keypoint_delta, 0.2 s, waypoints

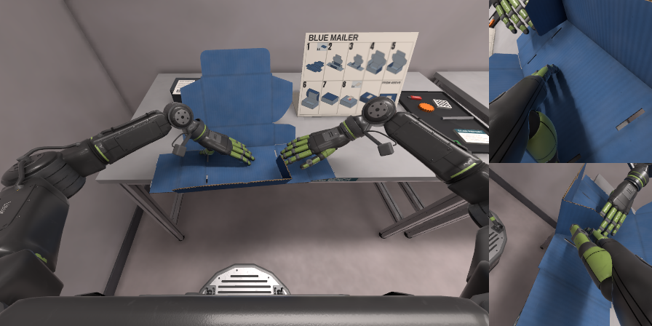R 220 462 352, -5 100 0, -100 -5 -4, 30, tips 55 104 74, 27 144 97, 4 154 101, -18 145 97, -40 123 85. L -82 498 384, -4 100 3, -100 -4 1, 96, tips -21 27 105, 27 -142 97, 5 -156 98, -17 -145 97, -39 -125 84. Base. Head 0 52. Camera 1309, 0 79 62, 100 0 0

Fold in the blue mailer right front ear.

R486499508504500501504501498i500500500m500500499r500501499l500500500 L498513500495497494495502493t506496506i499503503m503512513r500500500l500500500 B500500500
